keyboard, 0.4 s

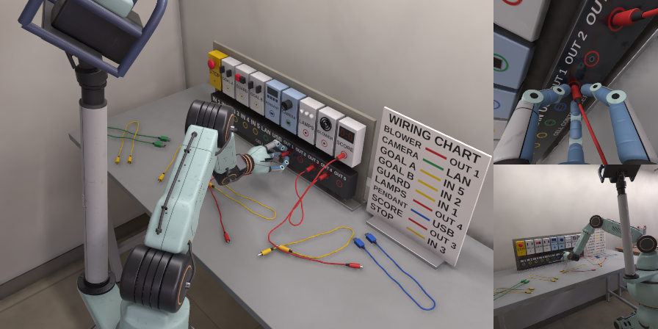R 110 969 1387, 75 22 63, -17 97 -14, 20, tips 0 -18 147, 15 9 147, -16 9 146. Base. Camera 1044, 0 59 81, 100 1 0

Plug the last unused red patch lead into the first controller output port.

> x13 thumb 0 6 0 index -1 -1 0 middle 4 -3 0
